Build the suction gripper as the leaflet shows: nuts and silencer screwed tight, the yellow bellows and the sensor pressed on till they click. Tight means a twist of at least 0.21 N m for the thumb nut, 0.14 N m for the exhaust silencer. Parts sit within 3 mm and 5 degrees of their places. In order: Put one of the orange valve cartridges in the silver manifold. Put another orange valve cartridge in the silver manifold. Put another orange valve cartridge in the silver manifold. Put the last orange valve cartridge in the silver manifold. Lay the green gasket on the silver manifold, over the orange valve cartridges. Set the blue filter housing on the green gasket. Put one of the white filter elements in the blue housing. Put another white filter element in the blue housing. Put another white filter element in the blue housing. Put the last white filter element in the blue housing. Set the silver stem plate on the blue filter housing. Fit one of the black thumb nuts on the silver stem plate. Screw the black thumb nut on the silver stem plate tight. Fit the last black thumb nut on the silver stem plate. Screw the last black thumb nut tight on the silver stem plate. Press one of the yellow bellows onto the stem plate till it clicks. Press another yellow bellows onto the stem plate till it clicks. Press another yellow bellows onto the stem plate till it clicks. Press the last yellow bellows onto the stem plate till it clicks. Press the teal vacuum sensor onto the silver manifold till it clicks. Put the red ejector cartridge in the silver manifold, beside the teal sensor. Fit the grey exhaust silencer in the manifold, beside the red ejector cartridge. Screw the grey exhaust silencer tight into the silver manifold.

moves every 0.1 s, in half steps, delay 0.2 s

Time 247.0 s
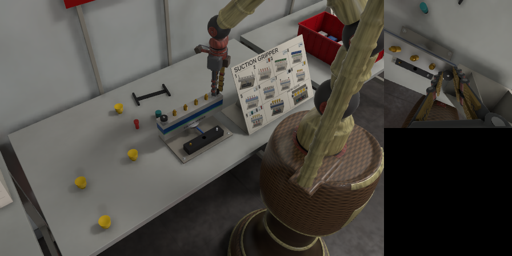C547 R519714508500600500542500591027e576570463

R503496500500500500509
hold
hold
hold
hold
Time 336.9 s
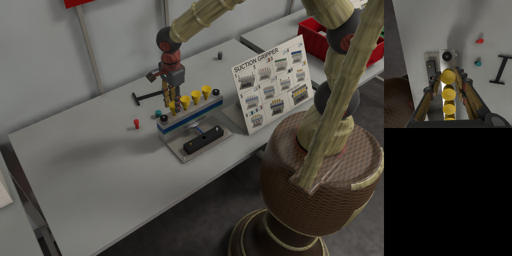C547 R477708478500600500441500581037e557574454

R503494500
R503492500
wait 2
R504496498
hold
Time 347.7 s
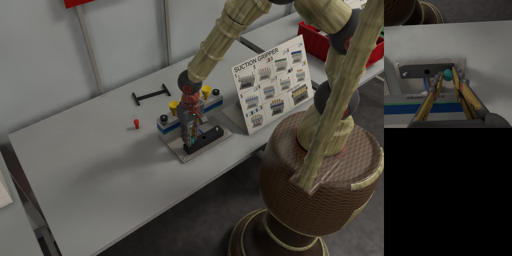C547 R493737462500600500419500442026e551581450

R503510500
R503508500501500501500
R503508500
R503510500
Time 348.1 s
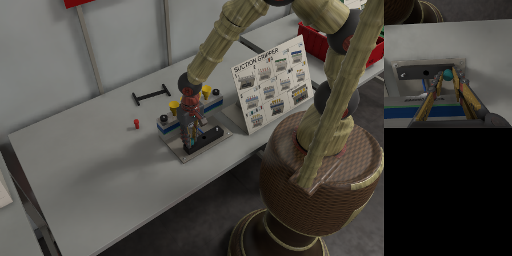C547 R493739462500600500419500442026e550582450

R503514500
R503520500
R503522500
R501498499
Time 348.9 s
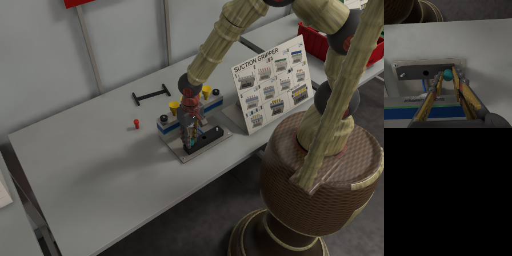C547 R493739462499600501419500442026e550582450

hold
R503496500
R503494500
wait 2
R503496500
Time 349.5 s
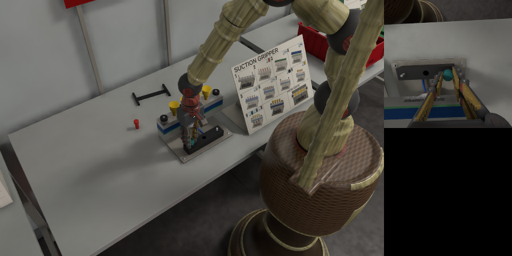C547 R493739462499600501419500442026e550582450

hold
hold
hold
R503496500500500500515
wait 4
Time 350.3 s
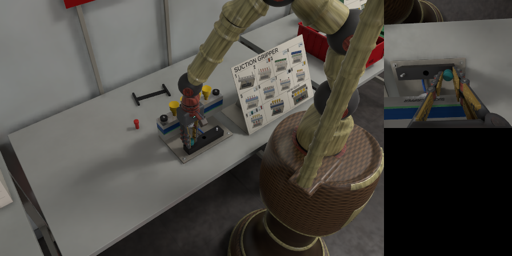C547 R493739462499600501419500442033e550582450

hold
R503496500
R503492500
R501480499
R501460499
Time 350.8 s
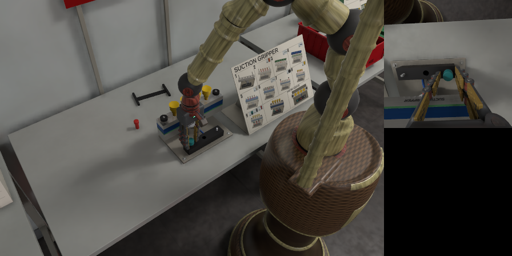C547 R493739462499600501419500442041e550582450

R496440496
R481418494
R461406489
R441406487
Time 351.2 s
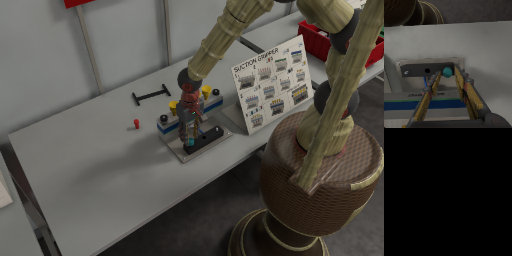C547 R492731461499600501419500442041e556577449

R429418487
R416428489
R409442496
R401458508
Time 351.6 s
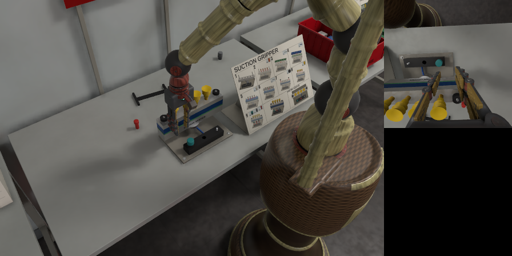C547 R479713459499600501419500442041e556574446

R401478521
R404502535
R412524547
R425542559
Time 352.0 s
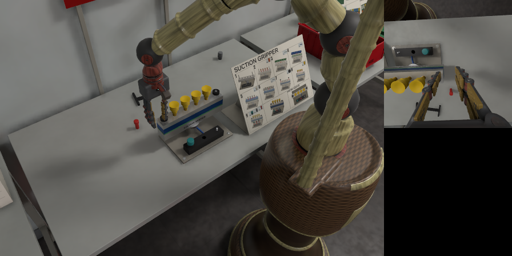C547 R458706461500600500419500442041e543580449

R440554567
R450558573500498503500
R456558579
R463560583501500501500
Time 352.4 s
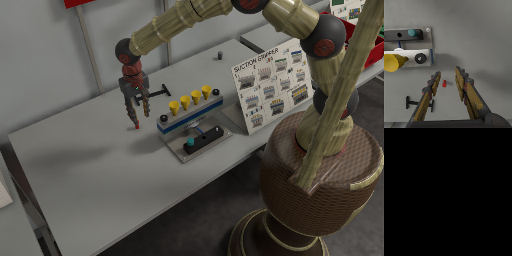C547 R443716473501600500419501441041e529593456

R471560579
R481556569
R490548550
R496536531
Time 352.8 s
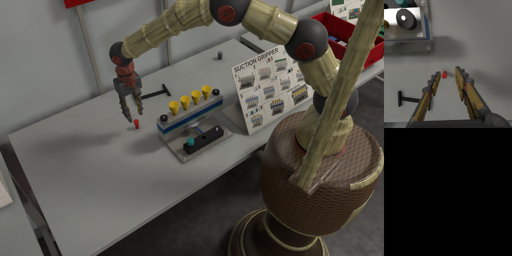C547 R434728489501600500419501441041e520606465

R499522516
R502510507
hold
R504498501
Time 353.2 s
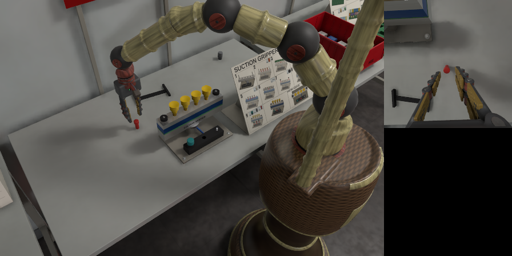C547 R433736495501600500419501441041e518610468

hold
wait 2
R506498500500500500491
R506504500
R508516500
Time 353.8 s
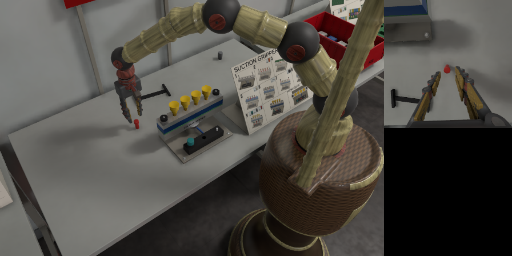C547 R433736495500600500419500441041e518610468

R510528498499500501500
R508530497
R504524498
R503512500
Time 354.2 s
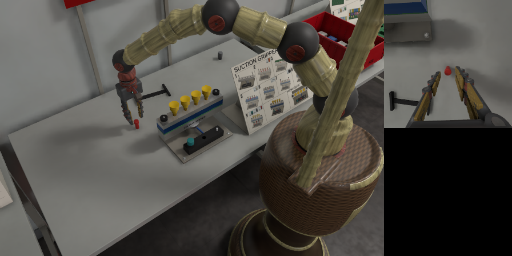C547 R434741495500600500419500441037e517612468

R503504500
R503498500
hold
hold
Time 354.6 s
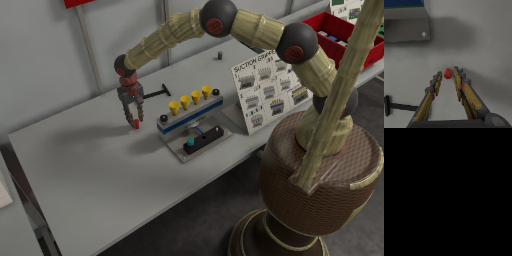C547 R434744495500600500419500441032e517614469

hold
R503496500500500500483
hold
hold
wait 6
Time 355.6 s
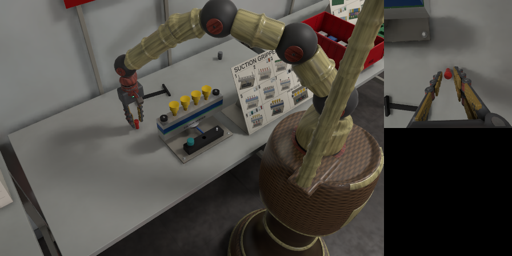C547 R434744495500600500419500441028e517614469

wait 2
R503496500500500500494
R503494500
R503490500
R504476496
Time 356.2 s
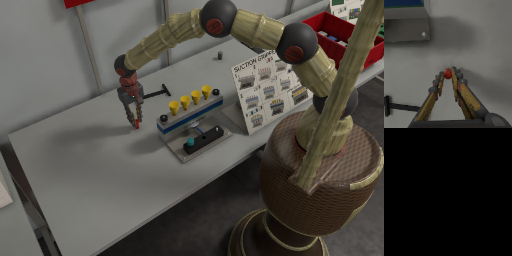C547 R434744495500600500419500441020e517614469

R505458491
R506442473
R510434447
R514436421
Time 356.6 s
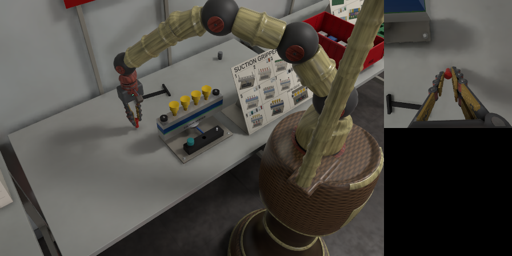C547 R434739494500600500419500441020e519609467

R519444404
R525452398
R532454402
R543452407
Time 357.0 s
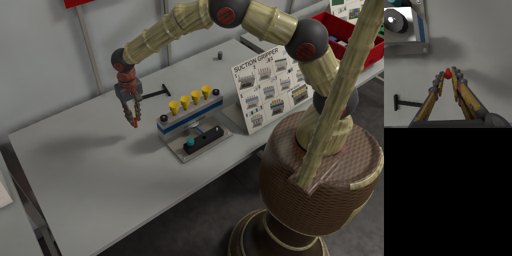C547 R437727477500600501419500441020e525598456

R557452414
R573452428
R586452446
R599460471
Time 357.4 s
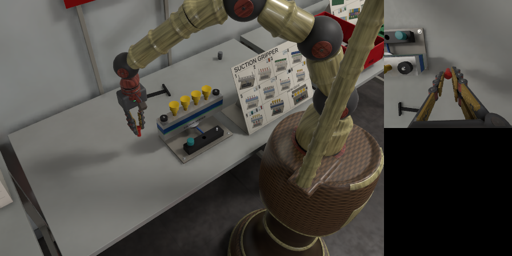C547 R446718458499600501419500441020e535587447

R607476495
R610496516
R608514530
R605524539
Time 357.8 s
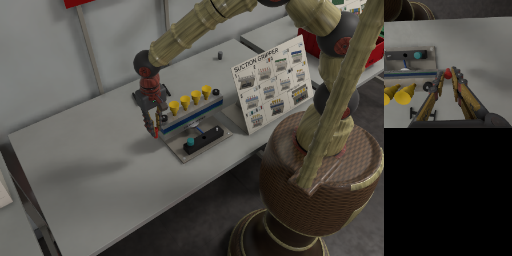C547 R467712454499600500419499441020e551576445

R603530544
R600530547
R599534549
R589538545
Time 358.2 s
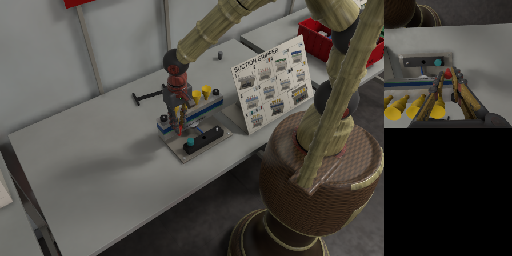C547 R487718462500600499419499441020e561573449

R571544537
R549544526
R529534516
R517520508
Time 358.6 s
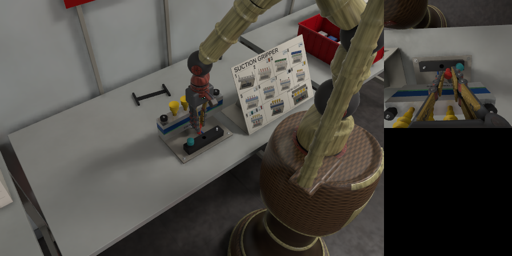C547 R504727471500600499419499441020e564574453

R509506502
R506500500
hold
hold
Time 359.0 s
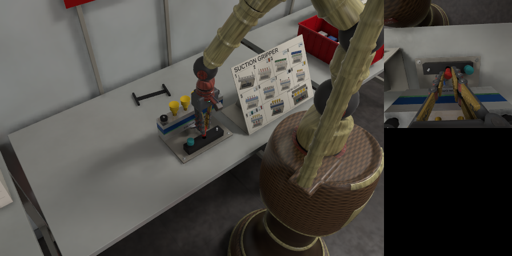C547 R506731472500600500419500441020e563575453

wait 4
R503500500
R503504500
R503506500
R503508500
